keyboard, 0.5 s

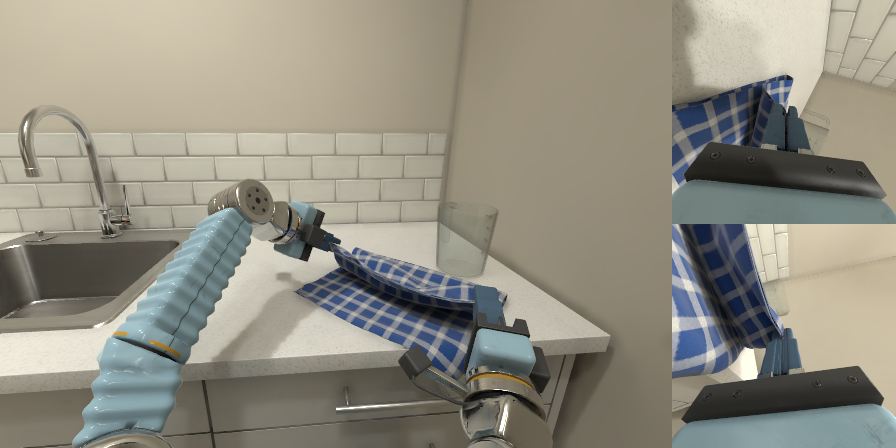R 206 214 352, 30 -26 92, -8 -96 -25, 3. L -10 213 559, 58 50 64, 33 -87 37, 7. Camera 1201, 0 29 96, 100 0 0

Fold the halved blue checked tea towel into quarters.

R> a21 f37 s25 k1 e1 x3 L> a22 f30 s26 k2 j2 x1
